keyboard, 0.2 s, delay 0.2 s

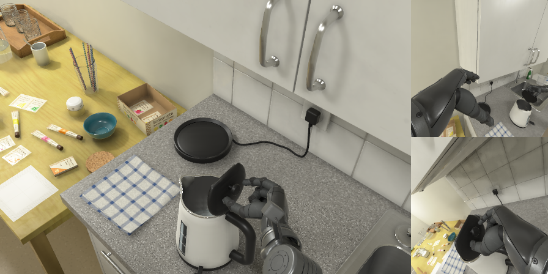R 64 673 524, -69 37 62, 67 0 75, 28, tips 16 17 124, 15 77 125, 6 44 69, -10 40 61, -21 39 56. L -369 383 887, 58 67 -45, -79 33 -52, 96, tips 15 12 123, 21 -106 124, 4 -106 125, -13 -107 122, -28 -104 102. Camera 945, 0 70 71, 100 0 0

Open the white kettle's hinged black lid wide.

R> d7 r2 s7 k1 l1 z12 thumb -1 -9 0 index 0 10 0 ring 0 0 1
